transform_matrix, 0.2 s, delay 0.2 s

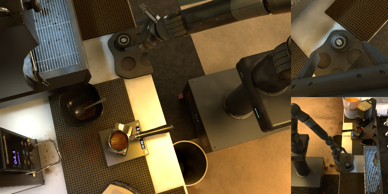R 583 -240 100, 54 -39 -75, -58 -82 0, 110. Camera 701 253 1031, -10 -26 -96, -96 28 2
matrix: 0.613 -0.575 0.542 0.583 -0.427 -0.818 -0.385 -0.240 0.665 0.005 -0.747 0.100; gripper: 0.110

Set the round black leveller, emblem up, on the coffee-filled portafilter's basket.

matrix: 0.613 -0.575 0.542 0.588 -0.427 -0.818 -0.385 -0.243 0.665 0.004 -0.747 0.092
